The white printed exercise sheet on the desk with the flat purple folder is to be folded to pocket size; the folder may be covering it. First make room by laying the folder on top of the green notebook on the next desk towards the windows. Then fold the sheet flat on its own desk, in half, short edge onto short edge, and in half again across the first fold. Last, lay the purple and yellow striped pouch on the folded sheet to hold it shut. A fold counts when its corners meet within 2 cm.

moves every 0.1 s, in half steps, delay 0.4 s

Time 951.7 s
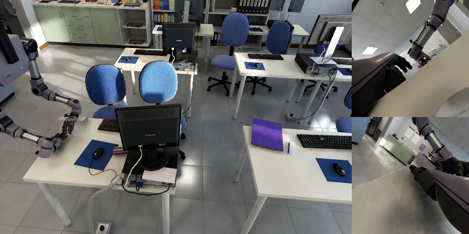C539 R279814541498591541496459591028t556604574i530643597m505650606r480644598l456622586e220738520 L296790556503566425497575566083t515502625i525404626m505404625r485404622l462406607e229737625

L497454532
Ri500499502m500496503 L496462554508502500500
Ri500498503m500499500r500498502 L494482572516502500500
Rm500496503r500498503 L493502583520500501500
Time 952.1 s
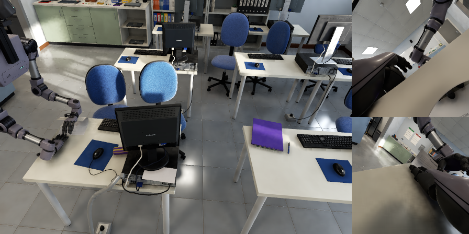C539 R279818541498590543496457590031t556604574i530644595m505655601r480646596l456622586e224737519 L296789556503566425497575566083t515502625i525404626m505404625r485404622l462406607e229737625

Ri500498503m500498500 L491516584522500501500
Rm500496503 L491520584524500501500
Ri500497504m500497500r500497503 L491520584524500501500
Rt499500500i500499502m500499499 L493520585522500501500
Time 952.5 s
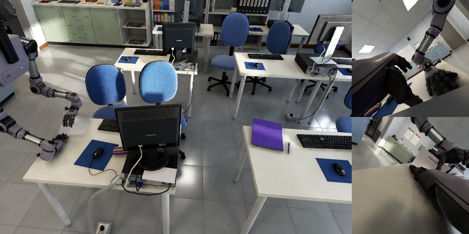C539 R279818541498590543496457590031t556604574i530644595m505655601r480646596l456622586e224737519 L295782569503572431497569572083t515502625i525404626m505404625r485404622l462406607e223738631

Rm500498501 L493520585523500499500
Ri500497503r500496504 L491520582523500499500
Rm500497503 L491518574522500501500
Rt499501500m500497504r501496505 L495512548514500501500
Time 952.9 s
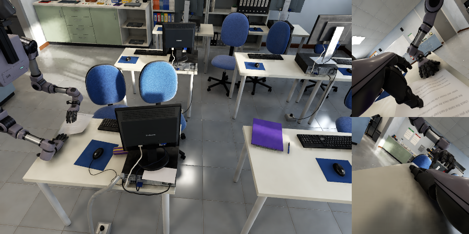C539 R279818541498590543496457590031t556604574i530645596m505654600r480646596l456622586e224737519 L293786586502582443496557582083t515502625i525404626m505404625r485404622l462406607e219737644

Rt501500500i500497504m500498503 L498504518
Ri500498502m500498504
Ri500497503m500497505
Ri500498501m500498504r501496505
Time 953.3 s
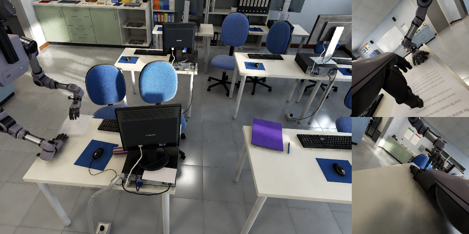C539 R279818541498590543496457590030t555604574i530644596m505653599r480645596l456622586e224737519 L291791605501591458496542591083t515502625i525404626m505404625r485404622l462406607e217735657

Ri500497502m500496506
Ri500498501m500497504r501496505
Ri500498500r500497503
Ri500499500
